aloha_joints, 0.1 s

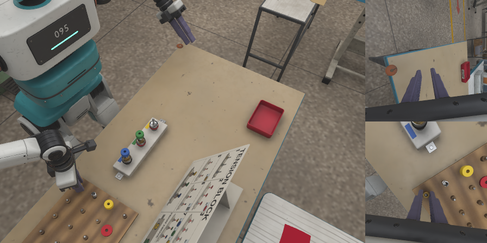R joints 105 59 -123 127 -96 69 14, 349 -246 24, 0 0 -100, 80 -60 0, 18. L joints 79 141 -112 137 71 -21 94, 266 494 70, 68 5 -73, 73 5 68, 26. Torso joints 379. Base. Camera 801 -361 915, -30 48 -83, 82 58 3
[1.380, 2.466, -1.947, 2.389, 1.239, -0.374, 1.648, 0.20, 1.824, 1.023, -2.139, 2.213, -1.673, 1.211, 0.240, 0.14, 0.379, 0.000, 0.000, 0.000]

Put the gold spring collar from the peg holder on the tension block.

[1.274, 2.488, -2.040, 2.370, 1.322, -0.077, 1.493, 0.28, 1.822, 1.022, -2.140, 2.211, -1.676, 1.209, 0.240, 0.11, 0.381, 0.000, 0.000, 0.000]
